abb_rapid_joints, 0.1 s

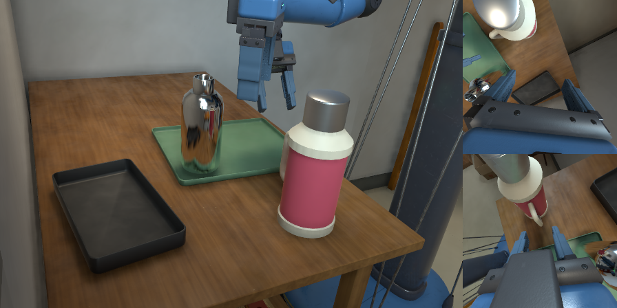R joints 3 -5 100 37 -85 -68, 450 -99 182, 19 59 -78, 92 -39 -7, 50. L joints -20 38 66 0 -104 -31, 615 18 285, 1 0 -100, 78 63 0, 94. Torso joints 845. Base. Camera 1001 454 461, -56 -69 -46, -80 60 7
T_ROB_R: MoveAbsJ [2.9,-4.6,99.8,37.3,-84.9,-68.5], vmax, fine, tool0;
T_ROB_R: g_MoveTo 49.8;
T_ROB_L: MoveAbsJ [-20.3,38.1,66.1,-0.1,-103.9,-30.6], vmax, fine, tool0;
T_ROB_L: g_MoveTo 94.0;
Set_torso [845.0];
Set_base [0.0,0.0,0.0];

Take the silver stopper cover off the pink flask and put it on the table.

T_ROB_R: MoveAbsJ [2.8,-2.9,94.6,42.2,-83.7,-78.2], vmax, fine, tool0;
Set_base [0.1,-0.1,0.0];
